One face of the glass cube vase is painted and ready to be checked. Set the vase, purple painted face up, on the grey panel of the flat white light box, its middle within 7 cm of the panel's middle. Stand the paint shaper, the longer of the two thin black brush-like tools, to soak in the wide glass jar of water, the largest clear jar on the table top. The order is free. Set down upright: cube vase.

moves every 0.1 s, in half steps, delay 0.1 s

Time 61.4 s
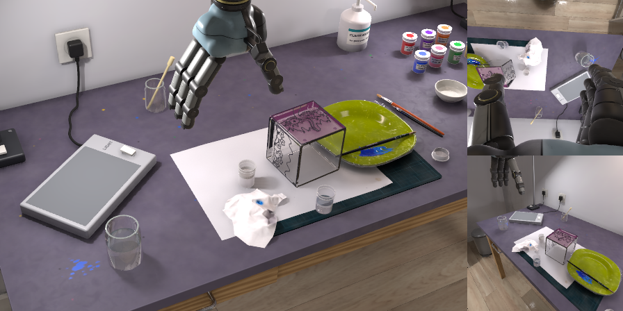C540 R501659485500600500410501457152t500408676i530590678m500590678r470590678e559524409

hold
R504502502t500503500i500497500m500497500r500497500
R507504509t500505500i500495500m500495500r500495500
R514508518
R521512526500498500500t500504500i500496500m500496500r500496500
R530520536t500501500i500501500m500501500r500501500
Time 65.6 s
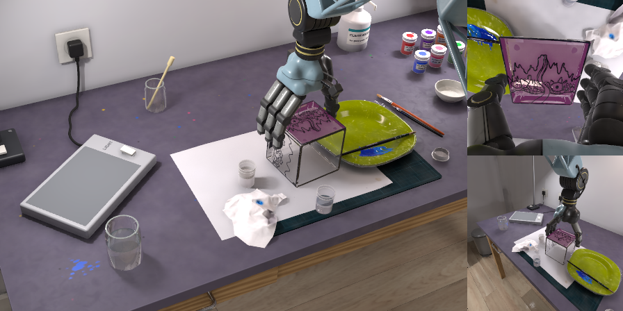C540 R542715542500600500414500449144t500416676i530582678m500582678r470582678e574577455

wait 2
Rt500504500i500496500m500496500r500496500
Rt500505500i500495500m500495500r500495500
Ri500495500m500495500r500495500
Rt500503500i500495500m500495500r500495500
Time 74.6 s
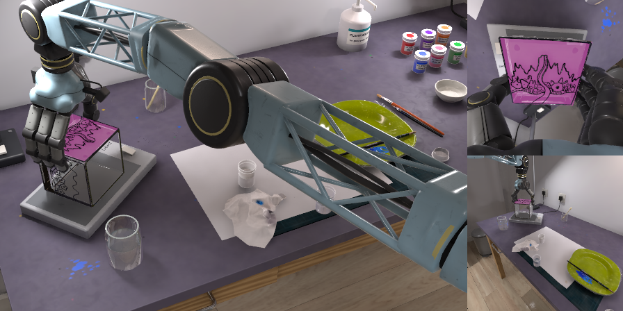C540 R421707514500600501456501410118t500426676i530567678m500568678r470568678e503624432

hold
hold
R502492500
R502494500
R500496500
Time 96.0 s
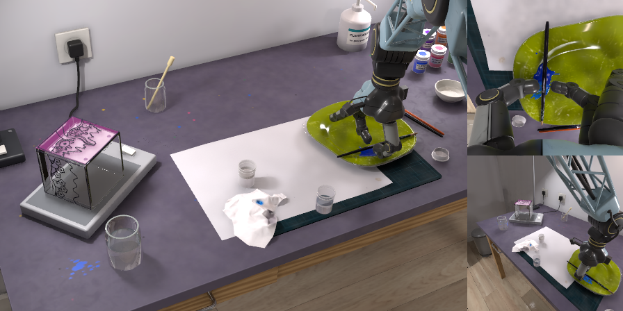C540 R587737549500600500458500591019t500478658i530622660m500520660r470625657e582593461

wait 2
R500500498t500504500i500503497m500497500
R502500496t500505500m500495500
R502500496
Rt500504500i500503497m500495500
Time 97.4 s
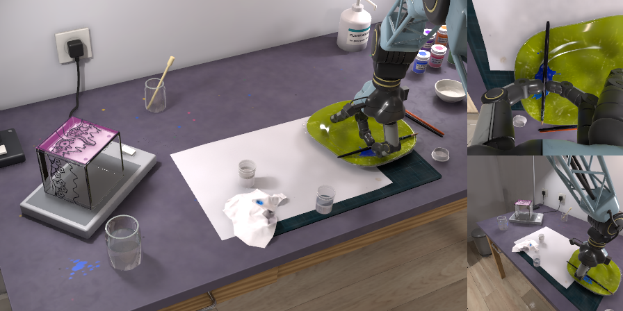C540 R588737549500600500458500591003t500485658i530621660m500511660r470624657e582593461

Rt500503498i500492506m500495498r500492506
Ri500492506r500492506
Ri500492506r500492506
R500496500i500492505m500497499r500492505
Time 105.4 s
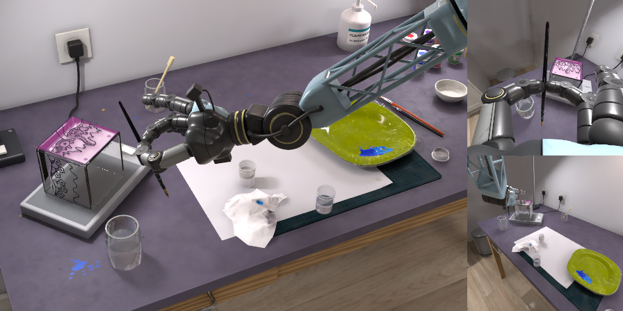C540 R461684481407533516517500599000t500486657i530601674m500509660r470601673e615588456

R424496457502510502500e386456498
R432498460500508502500e398466495
R443500466500508502500e416478495
R462508476
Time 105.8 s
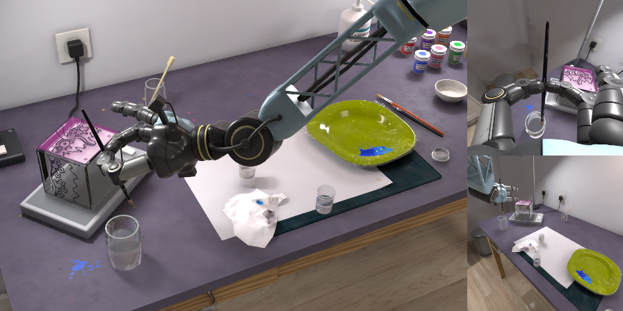C540 R446683473408531522523500597000t500486657i530601674m500509660r470601673e593579456

R481520486
R494520495
R500516498
R500510498
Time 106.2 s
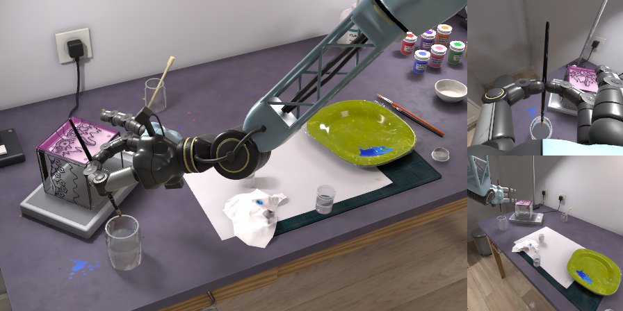C540 R442686470408531523525500597000t500486657i530601674m500509660r470601673e585580457

hold
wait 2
R500502500
R500506498
R500512498500500498500
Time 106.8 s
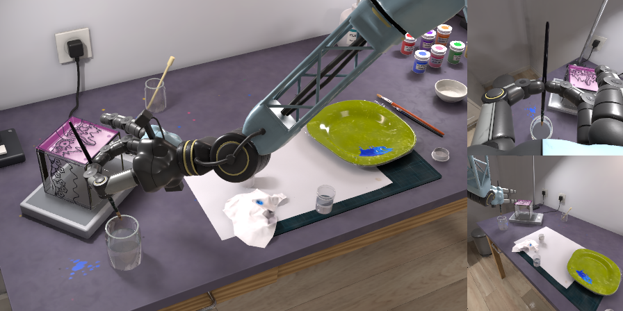C540 R442687470408531523525500597000t500486657i530601674m500509660r470601673e584581457

R500514498
R500516500498500496500e498510504
R502520500e496510504
R502526500498500496500e490510503
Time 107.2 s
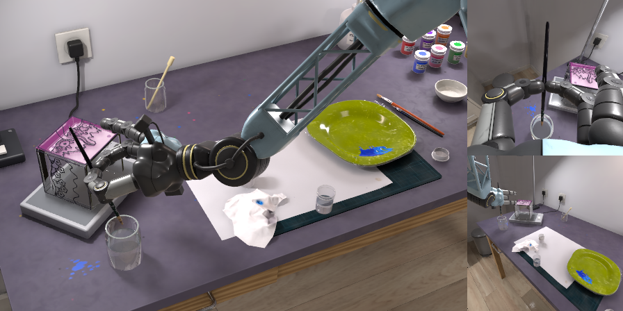C540 R442690470408533523525500597000t500486657i530601674m500509660r470601673e583582457

R500534498499500494500e484510502
R502536498499502494500e485514504
R504534498499502494500
R502532500499500494500
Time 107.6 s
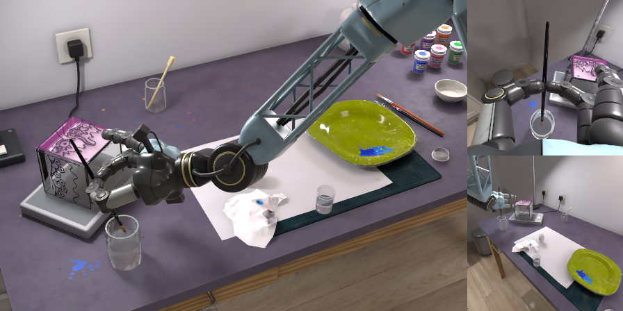C540 R443697470410536523525500597000t500486657i530601674m500509660r470601673e581584458

R498532502499500494500
R502534500499500494500
R504532498499500494500
R502532498499500494500e490514503
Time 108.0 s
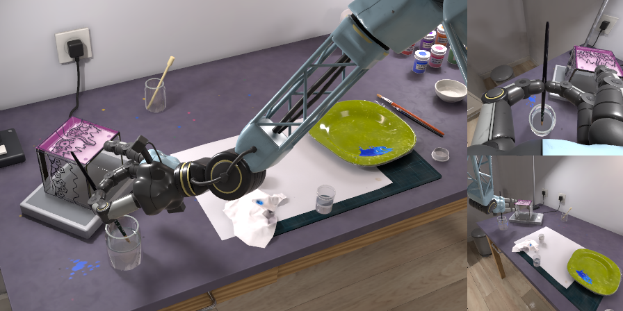C540 R443704470411540523525500597000t500486657i530601674m500509660r470601673e578587459

R502532500499500494500
R502528500499500494500
R502522500499500494500
R502518498
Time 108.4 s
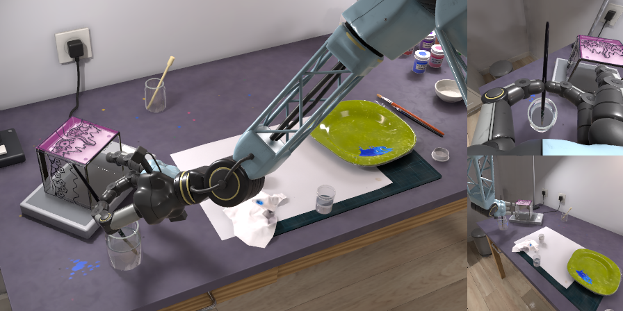C540 R444710470413544522525500597000t500486657i530601674m500509660r470601673e575589459

R502516500
R500512500500500498500
hold
R498502500
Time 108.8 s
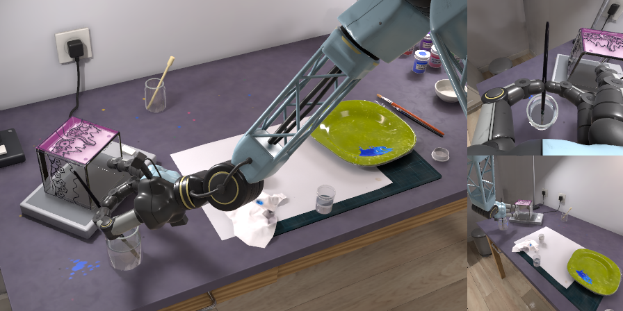C540 R444714470414545522525500597000t500486657i530601674m500509660r470601673e574591459

hold
hold
hold
R502500500t500501500m500497499
Rt500501500m500499500
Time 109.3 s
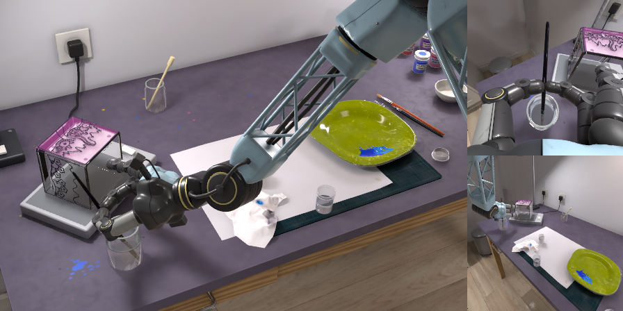C540 R444714470414546522525500597000t500486657i530601674m500509660r470601673e573590459

Rt500499500m500501500
hold
Rt500498500m500502500
Rt500497500i500506497m500504500r500506497
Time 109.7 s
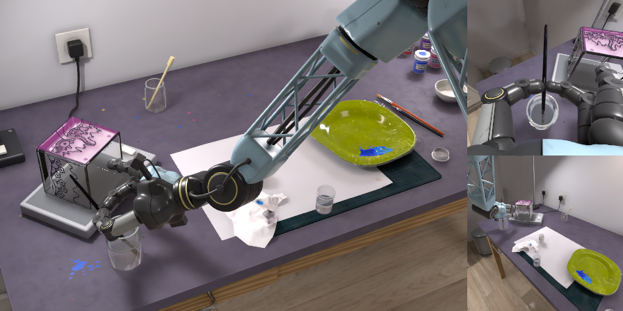C540 R444714470414546522525500597001t500485658i530601674m500510660r470601673e573590459

Rt500494500i500514491m500508500r500514492
Rt500491500i500518488m500510500r500518488
Rt500489500i500515488m500512500r500516489
Rt500487501i500511491m500512500r500511491
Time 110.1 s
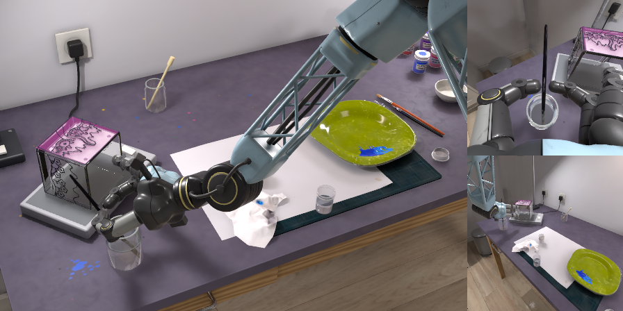C540 R444714470414546522525500597016t500479658i530615665m500518660r470615665e573590459

Rt500492501
Rr500502498
Rt500499500r500505496
Ri500505496r500505496
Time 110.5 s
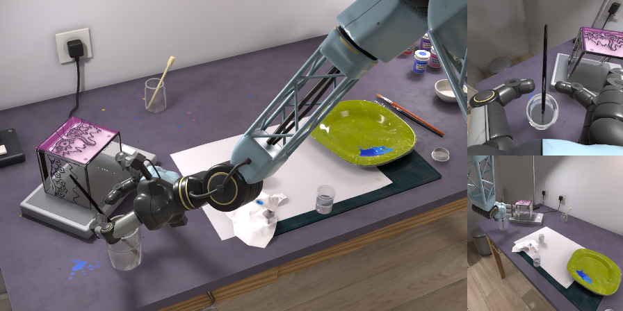C540 R444714470414546522525500597035t500470658i530619662m500528660r470620661e573590459

Rr500505496
Ri500505496
hold
hold
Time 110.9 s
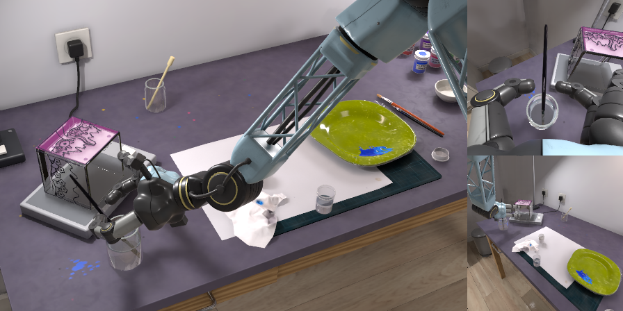C540 R444714470414546522525500597035t500470658i530624658m500528660r470625657e573590459

R504496498t500497500i500501498m500503500
R508492499t500493501i500502498m500507501
R512486497t500490506i500503497m500510506e512486497
R517482494t500488511i500505496m500509509e518486498
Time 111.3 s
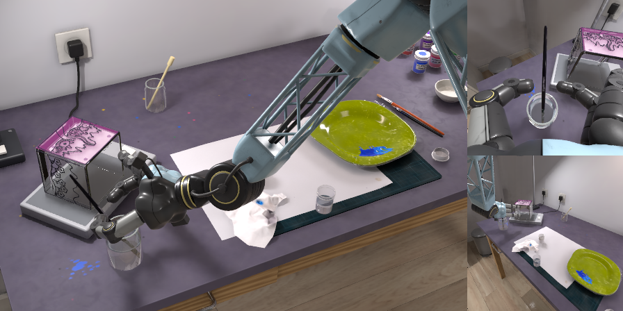C540 R445713470414546522525500597043t500466659i530621660m500532661r470625656e574590459

R521476492t500487515m500512515e521474494
R527470493t500488513i500503497m500507511e525470493
R531464491t500488508m500510508e533466492
R537460490t500489503m500511503e538460488
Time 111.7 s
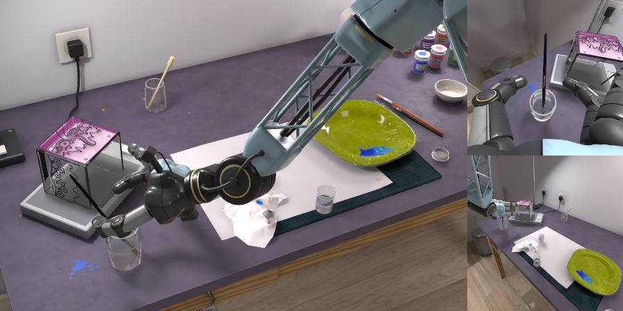C540 R450708468414546522525500597071t500451674i530625656m500545676r470625656e578585458

R540458488t500490501m500512502e538456486
R538456486i500499501e540456484
R538454488t500497499e540456482
R538456488e542458481
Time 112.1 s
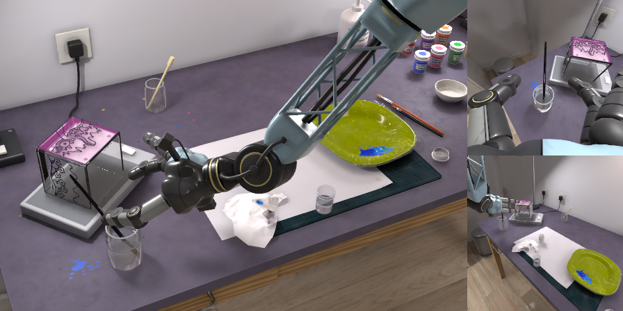C540 R458699465414546522525500597095t500440677i530625657m500557678r470625656e585576455

R537458490e542460481
R537460490e542464481
R535466494e540468482
R529470495e536476486
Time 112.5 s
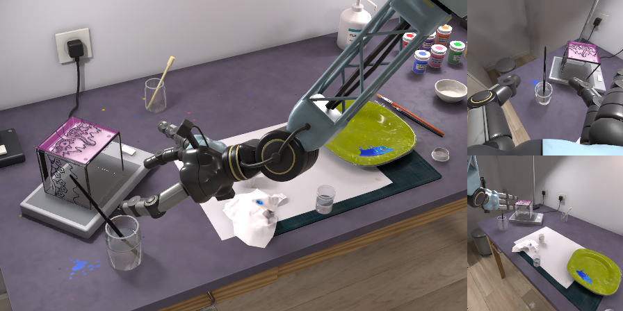C540 R466690463414546522525500597095t500440676i530624657m500558678r470625656e593567451

R523474494e530478487
R521478496e526480487
R517484496e519486490
R510490497e515492494
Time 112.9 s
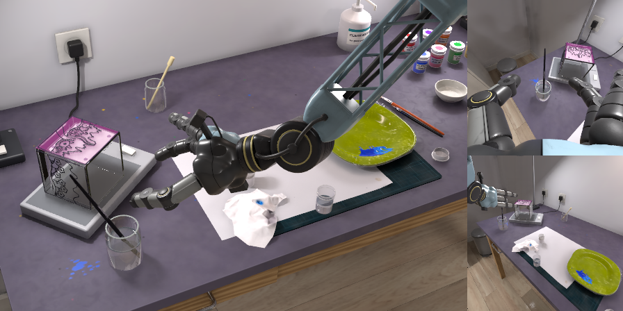C540 R470685462414546522525500597095t500440676i530624657m500558678r470625656e599561447

R504494498e508496497
Re504502500
hold
hold
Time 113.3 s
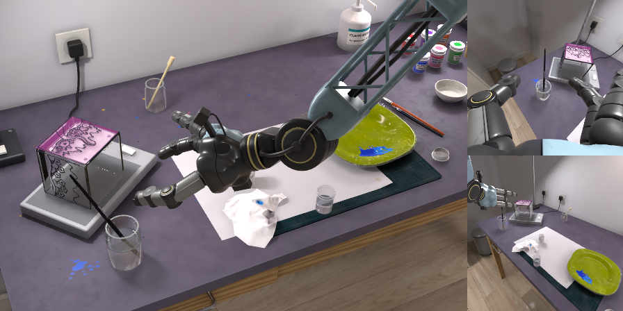C540 R471684462414546522525500597095t500440676i530624657m500558678r470625656e601560447

hold
hold
hold
hold
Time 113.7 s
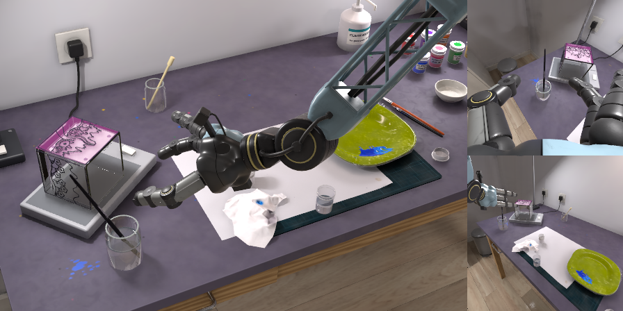C540 R471684462414546522525500597095t500440676i530624657m500558678r470625656e601561447

hold
hold
hold
hold
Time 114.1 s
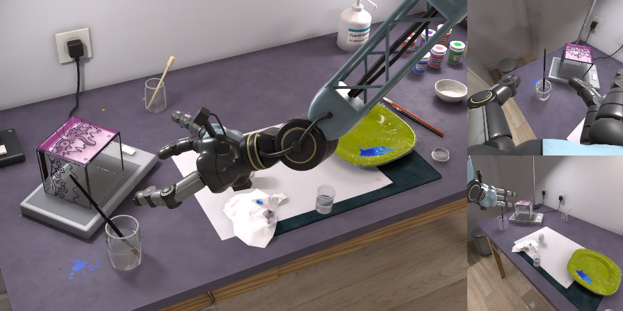C540 R471684462414546522525500597095t500440676i530624657m500558678r470625656e601561447

done
